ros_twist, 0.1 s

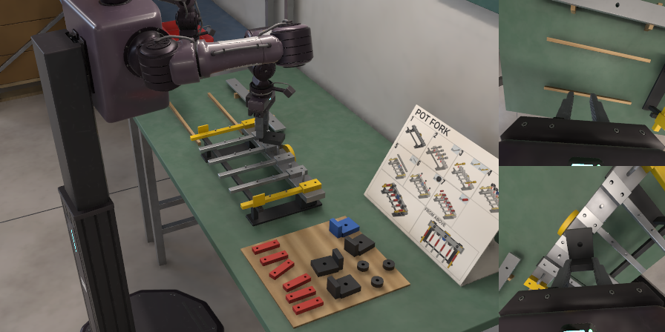R 425 -70 143, 0 0 -100, -76 -65 0, 39. L 404 373 150, 0 0 -100, 1 -100 0, 31. Base. Camera -396 -1476 1084, 40 73 -55, 87 -50 -3

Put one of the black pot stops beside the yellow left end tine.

right_twist: {linear: {x: 0.023, y: 0.234, z: 0.001}, angular: {x: 0.01, y: -0.05, z: 1.44}}
right_gripper: {position: 0.001}
left_twist: {linear: {x: 0.000, y: 0.004, z: -0.001}, angular: {x: 0.00, y: 0.00, z: 0.00}}
left_gripper: {position: 0.031}
cmd_vel: {linear: {x: 0.000, y: 0.000}, angular: {z: 0.00}}
